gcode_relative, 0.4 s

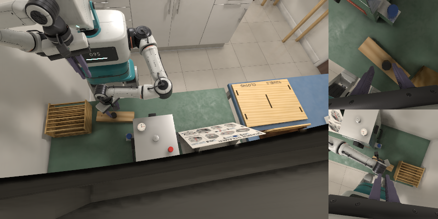R 302 -20 501, 8 4 -100, 15 -99 -3, 12. L 310 7 108, 0 1 -100, 67 -74 -1, 60. Base. Camera 723 187 1056, -37 14 -92, 18 98 8

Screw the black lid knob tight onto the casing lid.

T2 G91 G1 X0.0 Y-14.0 Z-19.1 A0.0 B0.1 C0.4 S57.1
